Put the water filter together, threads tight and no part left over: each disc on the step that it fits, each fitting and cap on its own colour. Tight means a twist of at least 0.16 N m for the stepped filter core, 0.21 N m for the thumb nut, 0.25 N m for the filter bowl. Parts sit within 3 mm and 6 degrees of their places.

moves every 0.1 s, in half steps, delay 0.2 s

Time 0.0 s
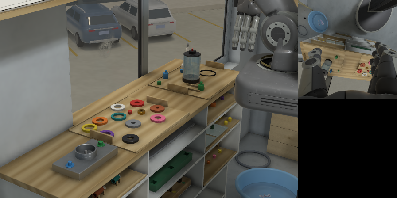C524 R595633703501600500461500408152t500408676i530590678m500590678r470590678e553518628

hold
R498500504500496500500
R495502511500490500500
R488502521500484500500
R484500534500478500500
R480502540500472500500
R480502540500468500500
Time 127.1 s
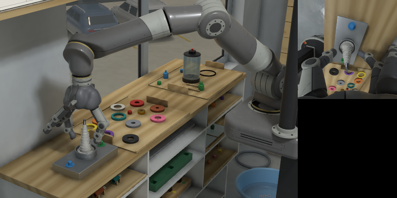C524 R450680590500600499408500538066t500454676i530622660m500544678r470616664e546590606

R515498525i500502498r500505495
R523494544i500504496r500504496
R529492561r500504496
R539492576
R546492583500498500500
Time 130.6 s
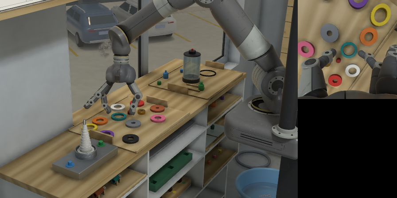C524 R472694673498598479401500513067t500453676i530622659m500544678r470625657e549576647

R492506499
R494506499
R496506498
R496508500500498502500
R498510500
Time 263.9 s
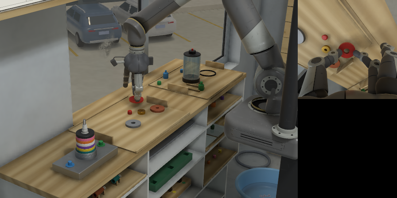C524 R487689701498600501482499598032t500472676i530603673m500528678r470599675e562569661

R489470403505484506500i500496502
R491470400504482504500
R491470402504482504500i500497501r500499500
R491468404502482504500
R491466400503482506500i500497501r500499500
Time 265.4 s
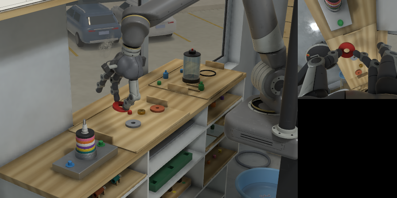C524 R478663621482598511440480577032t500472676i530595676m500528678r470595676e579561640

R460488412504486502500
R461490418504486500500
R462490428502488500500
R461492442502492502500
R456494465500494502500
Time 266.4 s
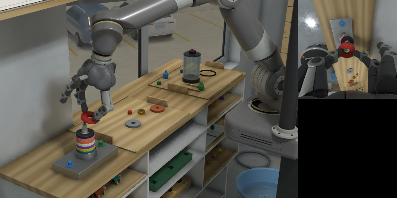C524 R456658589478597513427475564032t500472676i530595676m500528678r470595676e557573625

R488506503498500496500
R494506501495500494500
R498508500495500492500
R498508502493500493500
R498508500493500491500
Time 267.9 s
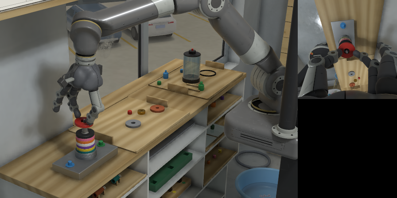C524 R450662590492600505425491566032t500472676i530595676m500528678r470595676e546581626

R500502502
R500504504498500496500
R500504504495500494500
R498504502495500494500
R500504502495500494500
R500504502497500494500
R498504502497500494500
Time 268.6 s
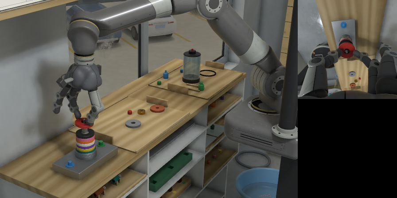C524 R450663591496600502425496566032t500472676i530595676m500528678r470595676e544583628

R500508502
R500512502
R500510500
R500510500
R500510500
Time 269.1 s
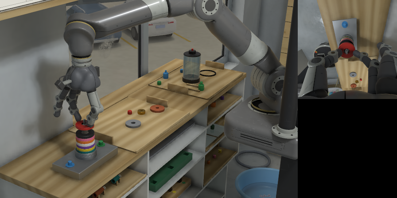C524 R450666591499600500425499566032t500472676i530595676m500528678r470595676e542585628

R502510500
R502510500
R502508500
R500506500
R500504500
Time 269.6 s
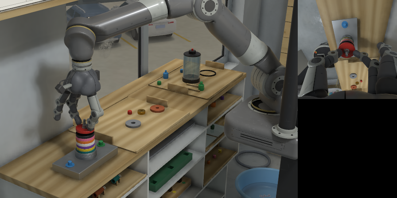C524 R450668591499600500425499566032t500472676i530595676m500528678r470595676e542585628

hold
hold
Ri500499500r500499500
Rt500507498i500503499m500487496r500503498
Rt500501499i500515492m500495498r500515491
Rt500494500i500521487m500503500r500517491
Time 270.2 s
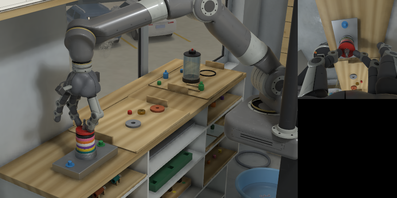C524 R450669591499600500425499566032t500472676i530595676m500528678r470594677e542585628

Rt500492500i500522486m500506500r500522486
Rt500492500i500516489m500507500r500518487
Rt500495500i500510492r500513490
Rt500498500m500502500
hold
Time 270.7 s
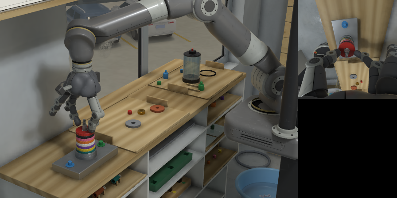C524 R450669591499600500425499566043t500466676i530620661m500532678r470618663e542585628

R505500506i500502498
R509498511i500501499
R517496522
R524496534500498500500
R531496547
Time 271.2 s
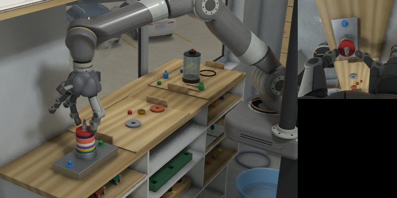C524 R451669592499600500425499566046t500464676i530624657m500534678r470625657e543584628

R539496558500498500500
R544498568
R547504579500496498500
R546516585500496498500
R540526586500496500500
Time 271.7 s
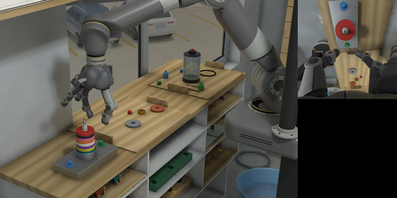C524 R460669606498600500424499564046t500464676i530624657m500534678r470625657e552574636

R542532584
R546534583502496498500
R546534583
R544532584500496500500
R539530580500496500500
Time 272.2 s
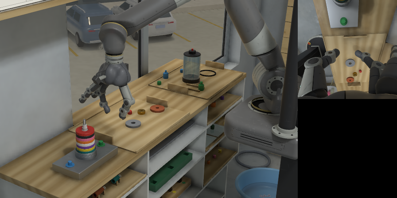C524 R472676630499600500421499561046t500464676i530625657m500534678r470625657e563568645

R534528573
R527526561500498500500
R522524550
R516524538502498500500
R509526525
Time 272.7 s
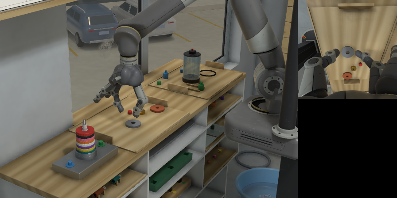C524 R482684651499600499419499559046t500464676i530625657m500534678r470625657e568565651

R506526513
R505522508
R504518504
R500512502500500500500
R500506500
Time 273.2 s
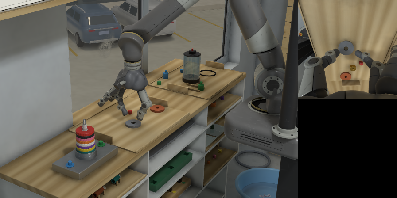C524 R485691657499600500418499558046t500464676i530625657m500534678r470625657e567566653

hold
hold
hold
hold
R500500500
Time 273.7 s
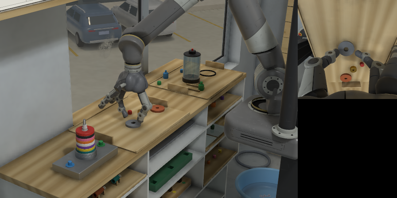C524 R485693657499600500418499558046t500464676i530625657m500534678r470625657e566566653

R498502500
R498504502
R500506502
R500508500
R500508500
R498508500
R498508500
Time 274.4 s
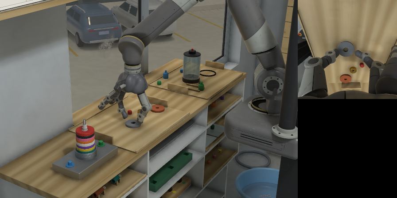C524 R485694658499600500418499558046t500464676i530625657m500534678r470625657e565567653

R500506500
R502506502
R500500500
R500498500
hold
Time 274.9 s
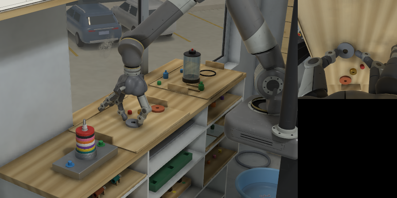C524 R485696658499600500419499558046t500464675i530624657m500534678r470625657e564567653

hold
Rt500500501
hold
hold
Rt500502500m500499500
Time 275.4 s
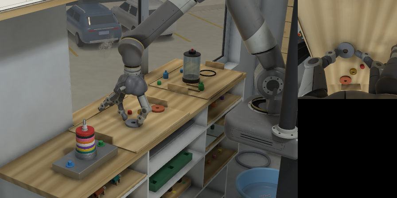C524 R485696658499600500418499558046t500464676i530625657m500534678r470625657e564567653

R500500502t500506500m500495500
hold
Rt500506499m500496500
Rt500506500m500496500
Rt500505500m500496500
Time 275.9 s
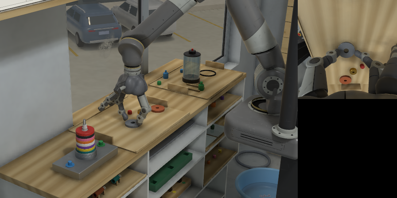C524 R485696658499600500418499558039t500468676i530625657m500531678r470625657e564567653

Rt500505500m500501500
Rt500505500m500501500
Rt500502499m500497499
Rt500504499i500497503m500490498r500498502
Rt500507497i500493506m500484496r500494506
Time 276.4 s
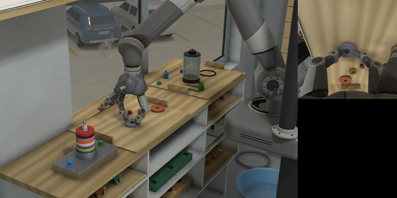C524 R485696658499600500418499558033t500474676i530625657m500530678r470625657e564567653

Rt500509497i500493506m500483495r500491508
Ri500492506r500492507
Ri500492506r500492506
Ri500492506r500492506
Ri500492505r500494504
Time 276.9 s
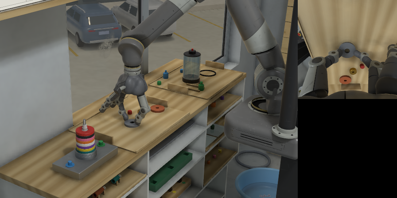C524 R485696658499600500418499558032t500474676i530617663m500529678r470617663e564567653

R500494498i500492505r500498501
R500486498i500492505
R499474490i500492505
R496464480500500502500i500492504
R492456465502502504500
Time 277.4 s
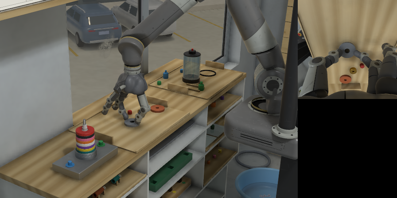C524 R485694657499600500419499558032t500474676i530605671m500529678r470604673e565567653

R488452449505504506500
R486450433505504508500i500496501r500505497
R485448423505504509500
R489444419507504511500
R491442419507504511500
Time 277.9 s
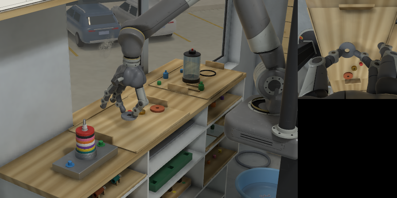C524 R482682646494600503420494560032t500474676i530597675m500529678r470604673e571563648

R487444419505502509500
R483450417505502509500
R478456412505504509500
R476462408503504508500
R468470409503502506500
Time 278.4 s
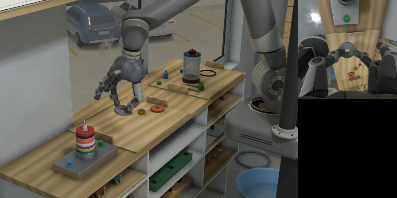C524 R478665621483598510424481562032t500474676i530594676m500529678r470608670e577562640

R462480410502502504500
R460486416500502504500
R461490426
R458492444500500502500
R452494463500500502500
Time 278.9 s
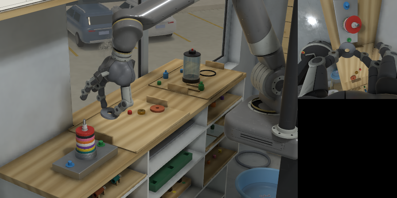C524 R470659598479597512427476564032t500474676i530594676m500529678r470608670e568566633

R454496483
R458494499
R462496504
R468502506
R478504504
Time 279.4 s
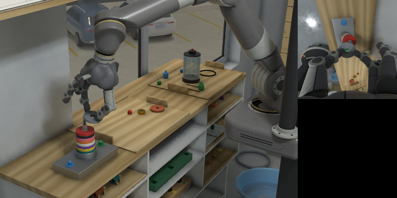C524 R458657589479597513427476564032t500474676i530594676m500529678r470608670e557573627

R489504505498500498500
R494504503495500494500
R494508503493500493500
R496510502493500491500
R496508502495500491500
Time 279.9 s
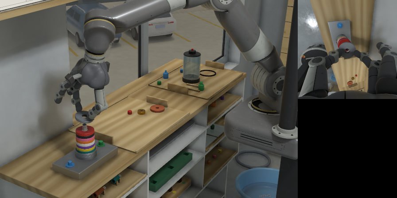C524 R452658590481598511427478564032t500474676i530594676m500529678r470608670e552576627

R498508500495500492500
R498508500495500494500
R498504502497500494500
R500502502
hold
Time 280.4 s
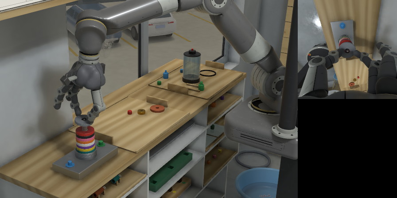C524 R451661590488599506425487565032t500474676i530594676m500529678r470608670e548579628

hold
hold
hold
R500500500498500498500
R500502502
R500506504498500496500
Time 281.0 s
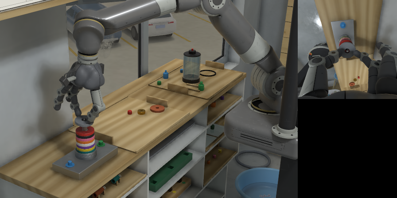C524 R451661590490599505425489565032t500474676i530594676m500529678r470608670e547580628

R500506502497500494500
R498504502495500494500
R496504502495500494500
R498506502497500494500
R498508502497500492500
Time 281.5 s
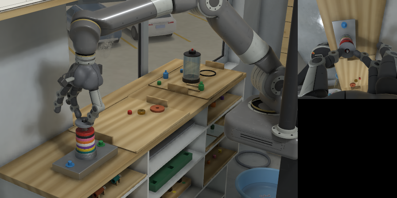C524 R451662591494600502425494565032t500474676i530594676m500529678r470608670e545582629

R496506502495500494500
R498508502
R500510500
R502510498
R500510500
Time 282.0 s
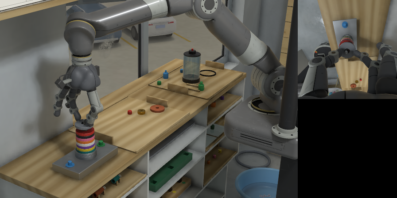C524 R450665591499600500424499565032t500474676i530594676m500529678r470608670e542584630

R500508500
R500500500
hold
hold
hold
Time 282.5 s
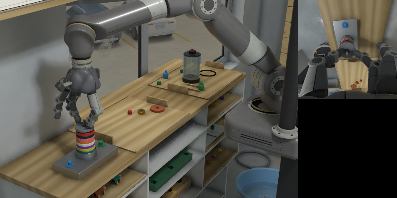C524 R450666591499600500424499566032t500474676i530594676m500529678r470608670e541585630

hold
hold
Rt500509497i500501500
Rt500504498i500509496m500489497r500505496
Rt500496500i500522488m500498499
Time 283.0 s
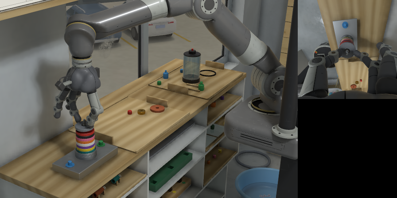C524 R450666591499600500424499565032t500474676i530594676m500529678r470608670e541585630

Rt500491500i500522487m500504500r500513490
Rt500491500i500516489m500506500
Ri500513490
Rt500497500m500503500
Rr500505495
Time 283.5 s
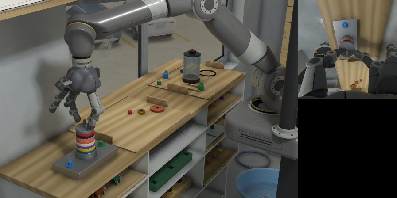C524 R450666591499600500424499566043t500466676i530617663m500532678r470618663e541585630

R502498502i500501499
R507498509r500504496
R512498519
R519500530
R529500543500498500500
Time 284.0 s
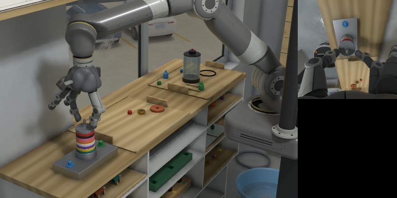C524 R451666592499600500424499565046t500464676i530625657m500534678r470620661e542584630

R538502556
R546502567500498498500r500505496
R551506579500496498500
R552510585502496500500
R550516587502496500500r500501499
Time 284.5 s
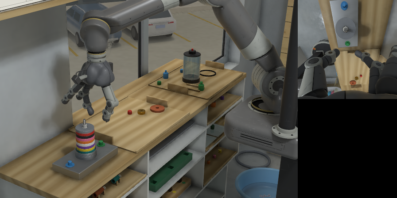C524 R461666607499600499423500564046t500464676i530625657m500534678r470623659e551575638

R546522587500494498500
R546524589500494498500
R548522589500496500500
R550520587502496500500
R548520587502494498500
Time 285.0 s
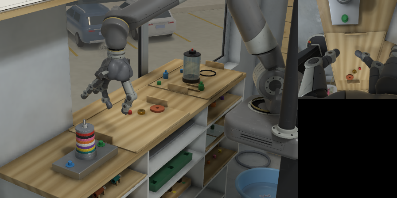C524 R474672632499600499420499560046t500464676i530625657m500534678r470625657e564567647

R548520591500494498500
R549520595500496500500
R549518595500496500500
R549520593502494498500
R548520589502494498500
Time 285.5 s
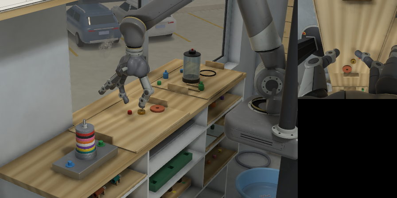C524 R489678660499600499417499555046t500464676i530625657m500534678r470625657e576562653

R550518583500496500500
R547518579500496500500
R544518574502496500500
R535518564502496500500
R528518549
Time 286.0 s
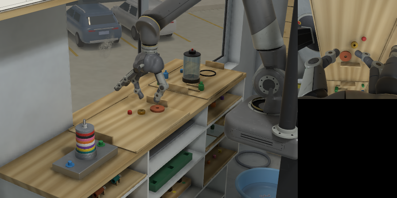C524 R502684683499600500414499551046t500464676i530625657m500534678r470625657e581561658

R520522534
R512526521500498498500
R505526511
R503522506
R502514502
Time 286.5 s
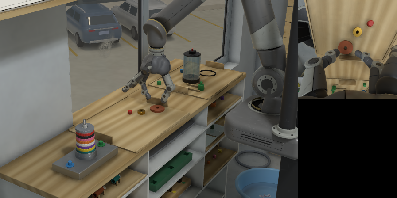C524 R507689692500600499413500549046t500464676i530625657m500534678r470625657e580561660

R502508498
hold
hold
R500500500
hold
hold
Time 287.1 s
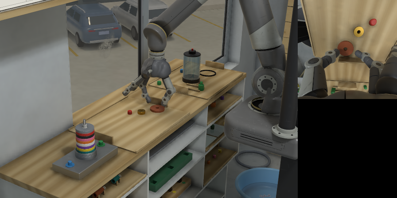C524 R507692692500600499413500549046t500464676i530625657m500534678r470625657e578562662

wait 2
R500502500
R500504500
R500506500
R500508500
R502508498
R502508498
R502508500
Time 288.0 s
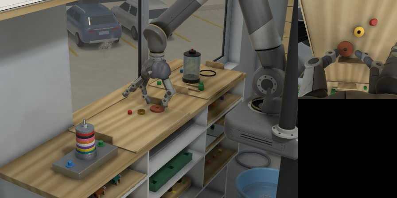C524 R507694692500600499413500549046t500464676i530625657m500534678r470625657e577563662

R500508500
R500508500
R500506500
R500506500
R500500500
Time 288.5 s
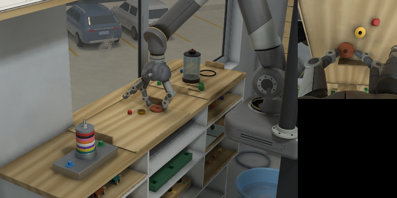C524 R507696692500600499413500549046t500464676i530625657m500534678r470625657e576563663

R500498500
hold
hold
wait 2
Rt500505500m500495500
hold
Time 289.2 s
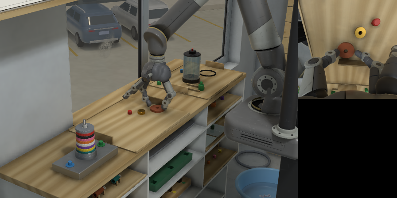C524 R507696692500600499413500549046t500464676i530625657m500534678r470625657e576563663

Rm500495500
Rt500505500m500495500
Rt500505500m500495500
Rt500505500m500495500
Rt500505500m500495500
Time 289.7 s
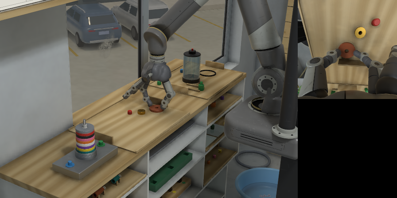C524 R507696692500600499413500549036t500469676i530625657m500528678r470625657e576563662

Rt500505500m500500499
Rt500502499i500499501m500495498r500499501
Rt500506498i500495504m500490497r500496504
Rt500509497i500493506m500484495r500493506
Ri500493506m500483495r500492507
Ri500492506r500490508
